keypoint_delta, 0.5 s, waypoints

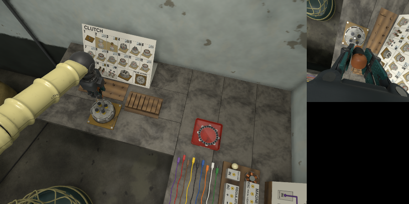R -256 803 408, -3 100 4, 23 -3 97, 31. Base. Camera 1071, 0 91 40, 100 0 0

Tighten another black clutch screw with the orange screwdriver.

R498494502512498526488500467 B500500500
